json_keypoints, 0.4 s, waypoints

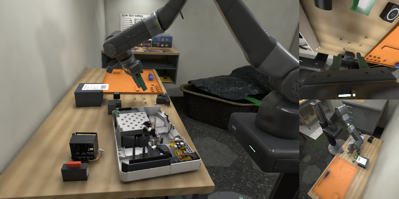R 545 -263 91, -47 -10 -88, 39 -92 -10, 48. Camera 566 523 379, -7 -91 -41, -100 6 5
{"arm": {"points": [601.4, -251.1, 196.0, 532.0, -232.1, 94.2, 558.3, -294.0, 87.2]}}

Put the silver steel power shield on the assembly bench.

{"arm": {"points": [599.0, -197.5, 225.6, 527.7, -182.7, 120.9, 585.3, -246.1, 108.5]}}
